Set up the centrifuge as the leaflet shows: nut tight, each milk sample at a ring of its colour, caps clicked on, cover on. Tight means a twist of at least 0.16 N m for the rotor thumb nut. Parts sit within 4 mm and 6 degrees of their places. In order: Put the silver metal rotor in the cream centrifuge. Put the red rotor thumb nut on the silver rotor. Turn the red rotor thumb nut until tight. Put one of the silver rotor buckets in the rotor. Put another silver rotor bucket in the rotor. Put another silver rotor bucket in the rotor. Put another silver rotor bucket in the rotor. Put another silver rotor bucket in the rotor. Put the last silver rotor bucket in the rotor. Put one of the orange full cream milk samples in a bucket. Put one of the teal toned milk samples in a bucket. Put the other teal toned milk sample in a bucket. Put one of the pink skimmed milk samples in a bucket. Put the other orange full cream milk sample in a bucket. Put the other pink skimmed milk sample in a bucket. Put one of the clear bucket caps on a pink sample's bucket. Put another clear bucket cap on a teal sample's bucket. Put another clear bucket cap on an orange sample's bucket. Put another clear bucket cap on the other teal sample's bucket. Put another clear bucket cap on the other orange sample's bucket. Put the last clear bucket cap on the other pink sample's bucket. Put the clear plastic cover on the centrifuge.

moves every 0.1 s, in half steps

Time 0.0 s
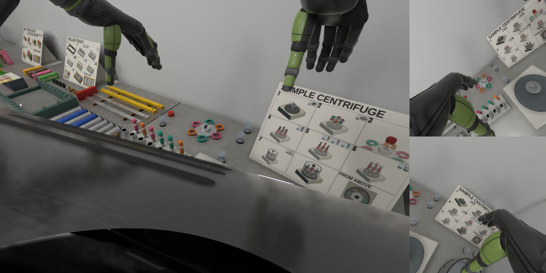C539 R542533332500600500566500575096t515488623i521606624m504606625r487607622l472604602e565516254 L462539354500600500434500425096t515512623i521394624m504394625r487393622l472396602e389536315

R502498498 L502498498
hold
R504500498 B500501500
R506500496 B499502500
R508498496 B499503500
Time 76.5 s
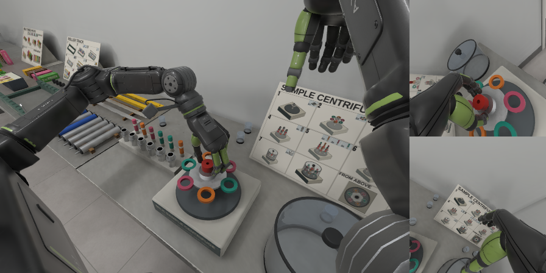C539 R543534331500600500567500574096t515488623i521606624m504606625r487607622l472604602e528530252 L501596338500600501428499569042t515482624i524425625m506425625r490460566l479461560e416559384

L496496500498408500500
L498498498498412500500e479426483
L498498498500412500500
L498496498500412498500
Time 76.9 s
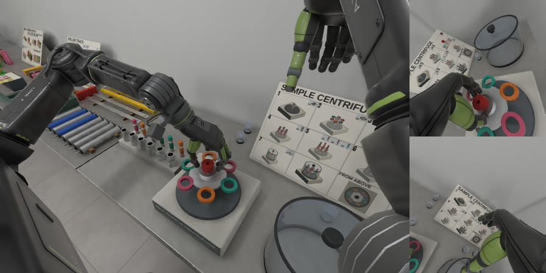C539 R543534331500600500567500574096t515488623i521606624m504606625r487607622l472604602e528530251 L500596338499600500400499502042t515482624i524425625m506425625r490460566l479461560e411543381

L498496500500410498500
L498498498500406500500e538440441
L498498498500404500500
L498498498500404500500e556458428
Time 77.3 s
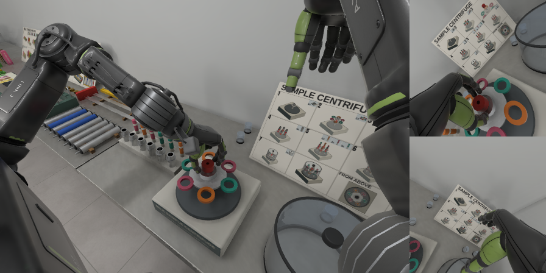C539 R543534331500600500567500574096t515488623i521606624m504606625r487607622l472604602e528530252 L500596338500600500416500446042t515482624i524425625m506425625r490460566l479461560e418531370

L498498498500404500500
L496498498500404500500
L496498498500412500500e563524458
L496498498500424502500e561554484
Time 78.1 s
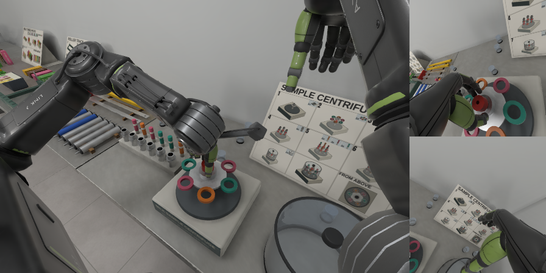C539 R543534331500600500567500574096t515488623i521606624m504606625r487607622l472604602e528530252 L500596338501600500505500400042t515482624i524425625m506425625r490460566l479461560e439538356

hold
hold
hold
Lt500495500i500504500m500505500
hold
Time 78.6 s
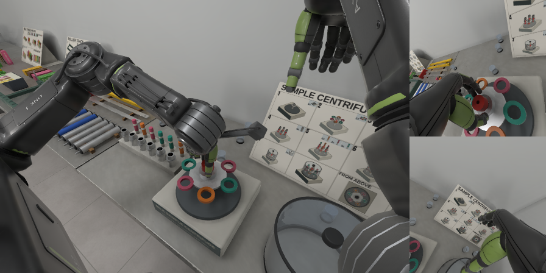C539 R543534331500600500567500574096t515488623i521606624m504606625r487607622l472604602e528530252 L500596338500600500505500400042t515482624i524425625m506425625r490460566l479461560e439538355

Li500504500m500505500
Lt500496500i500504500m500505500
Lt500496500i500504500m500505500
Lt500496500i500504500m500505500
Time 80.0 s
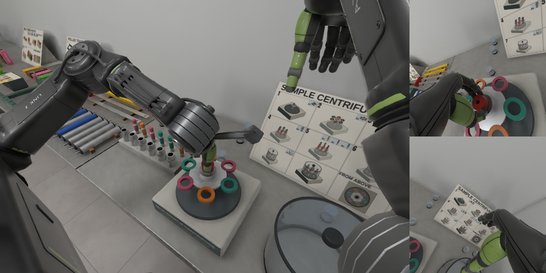C539 R543534331500600500567500574096t515488623i521606624m504606625r487607622l472604602e528530252 L500596338500600500492500400024t516473624i523434625m506435625r490460560l479460554e437538357

L498500500500550500500t503468488i498516495r500499497l500499498
L498500500500562500500l500499498
L498500502500570500500m500515494l500499498
L498500502500572500500e453508549
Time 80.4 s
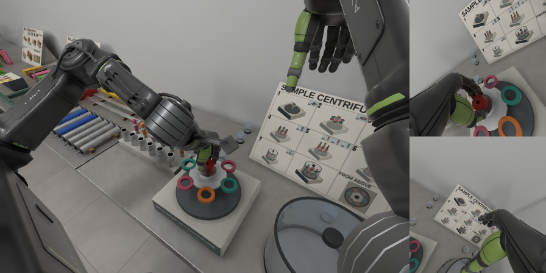C539 R543534331500600500567500574096t515488623i521606624m504606625r487607622l472604602e528530252 L500596338500600500448500415024t516473624i524434625m506435625r490459557l479459552e430538365

L498500502500572500500r500499499l500499499
L500500502500572498500
L500500502498572498500
L498500502498572500500i498515495r499499499e457530545
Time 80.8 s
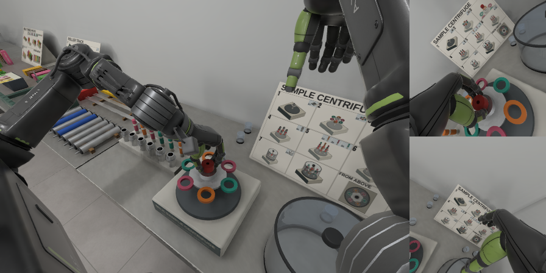C539 R543533331500600500567500574096t515488623i521606624m504606625r487607622l472604602e528530252 L500596338500600500412500453024t516474624i524434625m506435625r490458557l478458551e421543376

L500500500500572500500
L500500500500574498500
L500500500500574498500
L498500500500572500500
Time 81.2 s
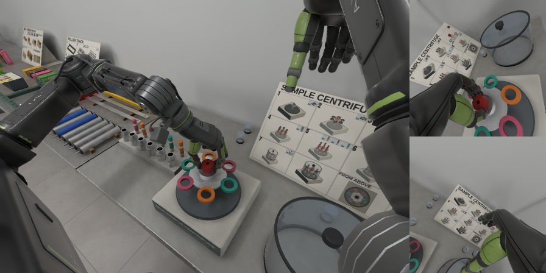C539 R543534331500600500567500574096t515488623i521606624m504606625r487607622l472604602e528530251 L500596338500600501400500505024t516474624i524434625m506436625r490458556l478458551e414550383

L498500500500572500500
L500500500498572500500
L500500500498574500500
L500500500498574500500t501468487r500499500
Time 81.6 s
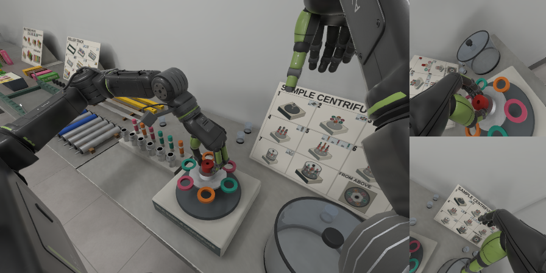C539 R543533331500600500567500574096t515488623i521606624m504606625r487607622l472604602e528530251 L500596338500600500417500555024t516473624i524434625m506436625r490458556l478458551e414560386

L500500498500572500500e533536490
L500500498500572500500
L500500498500574500500
L500500498498574500500
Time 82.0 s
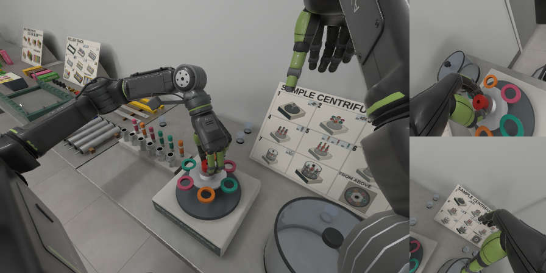C539 R543533331500600500567500574096t515488623i521606624m504606625r487607622l472604602e528530252 L501596338500600500457500590024t516473624i524434625m506436625r490457556l478458551e423567382

L498500498500572500500e556508464
L498500498500572500500
L500500498500568502500
L500500498500560502500
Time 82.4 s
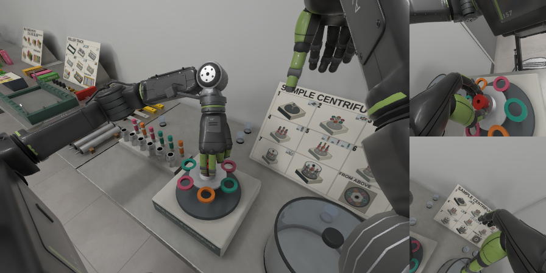C539 R543534331500600500567500574096t515488623i521606624m504606625r487607622l472604602e528530251 L501596338500600499506501600023t517473624i524433625m506436625r490457556l478458551e434569374

L498498498502548500500t500469488m500514494
L498498498502536500500e528486470
L498498498500522502500
L498498498500510502500
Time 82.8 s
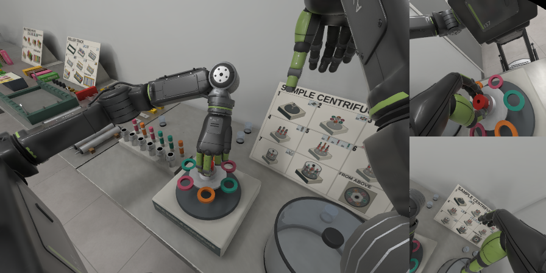C539 R543534331500600500567500574096t515488623i521606624m504606625r487607622l472604602e528530251 L501596338500600499528501596023t516473624i524433625m507435625r490457556l478458551e440567368

hold
hold
Lt500482495i499509498m499508497e500490498
Lt500498500i500501500m500501500
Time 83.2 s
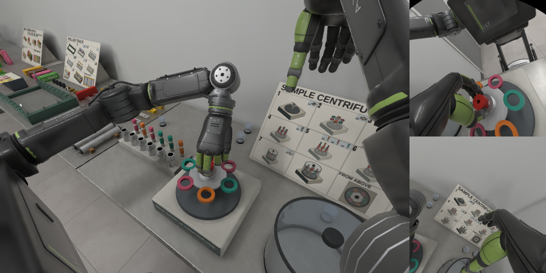C539 R543534331500600500567500574096t515488623i521606624m504606625r487607622l472604602e528530251 L501596338500600500529500596024t516473624i524433625m506435625r490457556l478458551e441566368

Lt500502500i500498500m500498500
Lt500503500i500496500m501496500
Lt499508500i500491500m500490500r500501502l500501501
Lt499508500i499491500r500502503l501502503
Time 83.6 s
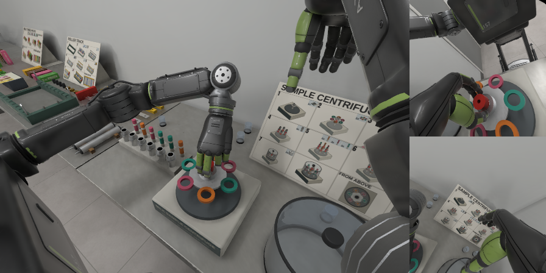C539 R543534331500600500567500574096t515488623i521606624m504606625r487607622l472604602e528530251 L501596338500600500529500596033t516477624i525429625m507430625r490457557l478458551e441565368

Lt499505500i499496500r500501503l501502505
Lr500501506l500500504
L496498500500494500500t500499500r500501505l500501503e494490504
L496498500500482500500i500501500r500501505l500500502
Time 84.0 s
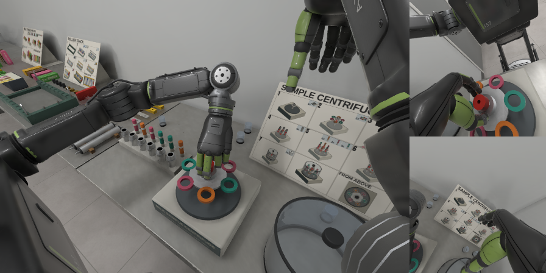C539 R543533331500600500567500574096t515488623i521606624m504606625r487607622l472604602e528530251 L501596338499600500525500597043t515482624i524424625m506424625r490459563l478461557e440565368

L496498502500466500500l500500502
L496498502500452498500r500500502l500500502e460498537
L496498502500436498500
L496498500500420500500
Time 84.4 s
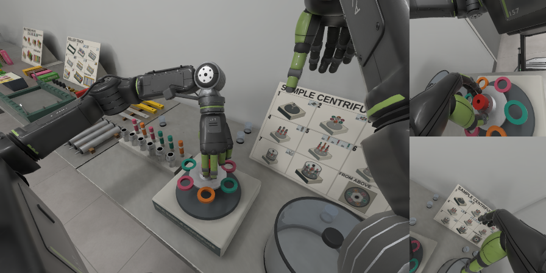C539 R543534331500600500567500574096t515488623i521606624m504606625r487607622l472604602e528530252 L501597338500600500486500599042t516482624i524425625m506424625r490460566l478461559e432564376

L496496500500408500500l501500501
L498496500500406498500
L498496500500406498500
L496498500500406498500
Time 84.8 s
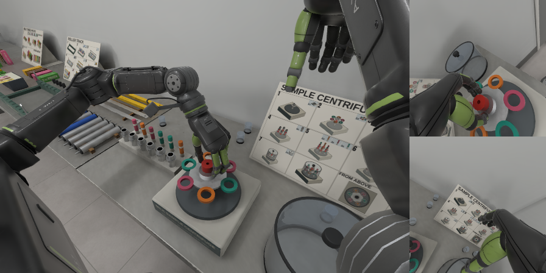C539 R543534331500600500567500574096t515488623i521606624m504606625r487607622l472604602e528530252 L501596338500600501426499567042t516482624i524425625m506424625r490460566l479461560e417560384

L496496500500408498500e456432501
L496496500498410500500
L496498500498412500500
L498500498500412500500
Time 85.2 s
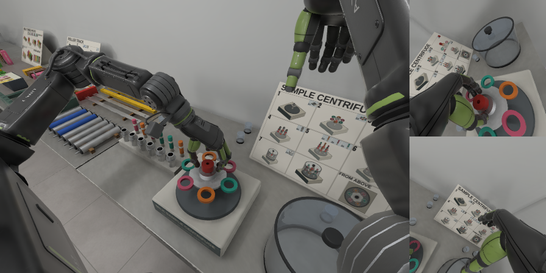C539 R543534331500600500567500574096t515488623i521606624m504606625r487607622l472604602e528530252 L500597339500600500400500507042t516482624i524425625m506424625r490460566l479461560e411545382

L498498498500410500500e521430453
L498498498500408500500
L498498498500406500500
L498498498500404500500e554458430
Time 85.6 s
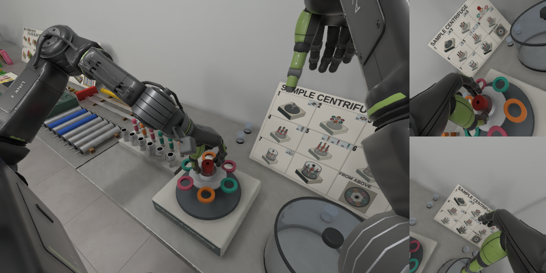C539 R543534331500600500567500574096t515488623i521606624m504606625r487607622l472604602e528530252 L500597338500600500418500443042t516482624i524425625m506424625r490460566l479461560e417532371

L498496500500404500500
L496498500500404500500
L496498498500408500500e565512448
L496498498500420500500e564542474
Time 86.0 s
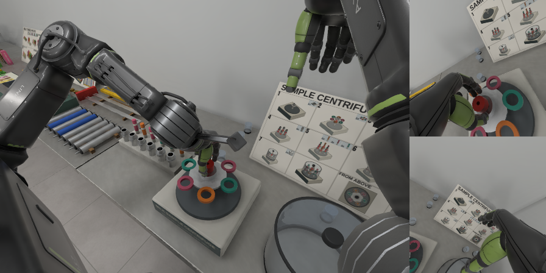C539 R543534331500600500567500574096t515488623i521606624m504606625r487607622l472604602e528530252 L500596338501600500465500406042t516482624i524425625m506424625r490460566l479461560e430529357

L496500498500434502500e558558492
L496500498500450502500e544550493
L496500498500466502500
L496498498500482500500
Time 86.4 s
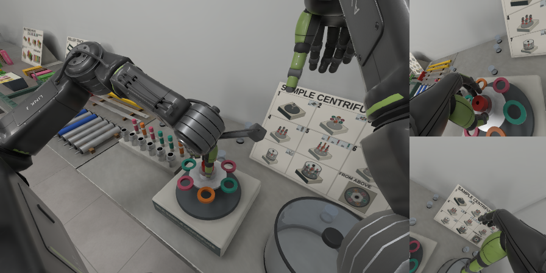C539 R543534331500600500567500574096t515488623i521606624m504606625r487607622l472604602e528530252 L500596338500600500505500400042t516482624i524425625m506424625r490460566l479461560e439538356

hold
hold
hold
Lt499495500i500505500m500505500
